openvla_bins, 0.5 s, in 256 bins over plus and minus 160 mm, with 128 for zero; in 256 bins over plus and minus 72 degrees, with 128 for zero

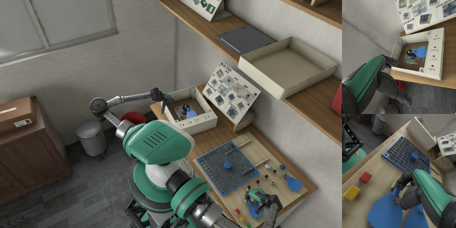R 481 528 1456, 1 66 75, -50 -65 57, 23, tips 15 28 124, 24 66 125, 6 66 125, -10 40 60, -21 40 54. L -31 -52 1628, 1 67 75, -43 67 -60, 96, tips 15 12 123, 21 -106 124, 4 -106 125, -13 -107 122, -28 -104 102. Base. Camera 2271, -1 -67 -74

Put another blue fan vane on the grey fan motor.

127 75 75 127 131 131 20 128 129 128 128 127 129 128 128 128 128 128 127 128 128 127 128 128 128 128 128 128 255 128 128 128 128 128 128 128 128 128 128 128 128 128 128 128 128 128 128
